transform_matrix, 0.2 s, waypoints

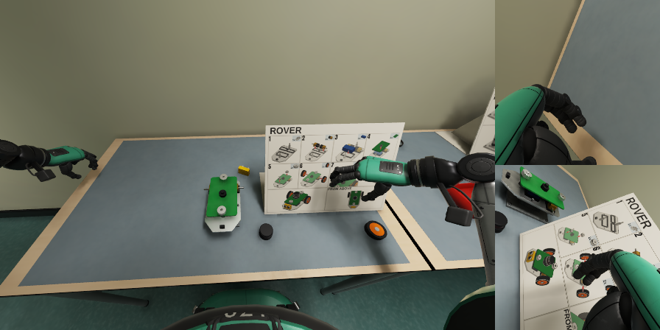R 375 -300 953, 20 11 -97, 49 85 20, 78, tips 15 0 125, 24 93 125, 6 93 125, -9 40 66, -21 39 59. L 540 593 870, 13 26 -96, -90 44 0, 37, tips 15 -21 124, 23 -72 125, 7 -72 125, -10 -40 66, -22 -39 59. Base. Head -2 42. Camera 118 -3 1341, 68 -2 -73, -3 -100 0
right matrix: -0.850 0.487 0.198 0.375 0.514 0.851 0.112 -0.300 -0.114 0.198 -0.974 0.953; gripper: 0.078; thumb: 0.015 0.000 0.125; index: 0.024 0.093 0.125; middle: 0.006 0.093 0.125; ring: -0.009 0.040 0.066; little: -0.021 0.039 0.059
left matrix: -0.419 -0.898 0.132 0.540 -0.859 0.440 0.263 0.593 -0.295 -0.003 -0.956 0.870; gripper: 0.037; thumb: 0.015 -0.021 0.124; index: 0.023 -0.072 0.125; middle: 0.007 -0.072 0.125; ring: -0.010 -0.040 0.066; little: -0.022 -0.039 0.059
base: 0.000 0.000 0.000
head: -0.030 0.742

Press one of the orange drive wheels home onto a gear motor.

right matrix: -0.854 0.469 0.223 0.354 0.485 0.874 0.022 -0.349 -0.185 0.127 -0.974 0.943; middle: 0.006 0.094 0.126; ring: -0.010 0.040 0.066; little: -0.021 0.039 0.060
left matrix: -0.419 -0.898 0.132 0.541 -0.859 0.439 0.264 0.593 -0.295 -0.003 -0.955 0.869; gripper: 0.038; thumb: 0.015 -0.020 0.124; index: 0.023 -0.074 0.125; middle: 0.006 -0.073 0.125; little: -0.022 -0.039 0.060
head: -0.027 0.740
